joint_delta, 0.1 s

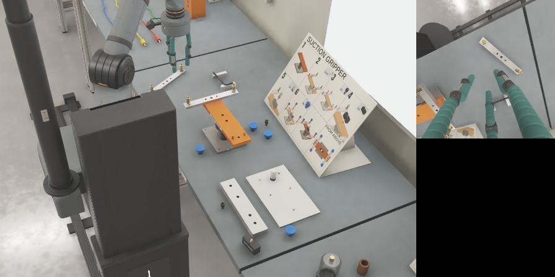R joints 20 26 43 89 -15 56 10, 491 -361 134, -1 0 -100, 95 33 -1, 56. Torso joints 849. Base. Camera -1055 227 1273, 67 -31 -67, -41 -91 0

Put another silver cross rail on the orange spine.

R500450573407503520489500
